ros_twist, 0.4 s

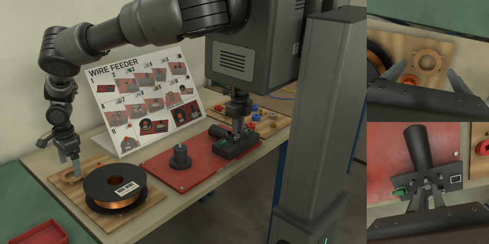R 295 -192 92, 0 0 -100, 2 -100 0, 23. L 573 373 58, 0 0 -100, 100 -3 0, 102. Base. Camera -414 755 731, 65 -61 -46, -69 -73 -1

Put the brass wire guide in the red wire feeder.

right_twist: {linear: {x: 0.021, y: -0.071, z: 0.070}, angular: {x: 0.01, y: -0.01, z: -0.23}}
right_gripper: {position: 0.038}
left_twist: {linear: {x: 0.000, y: 0.000, z: 0.000}, angular: {x: 0.00, y: 0.00, z: 0.00}}
left_gripper: {position: 0.102}
cmd_vel: {linear: {x: 0.000, y: 0.000}, angular: {z: 0.000}}
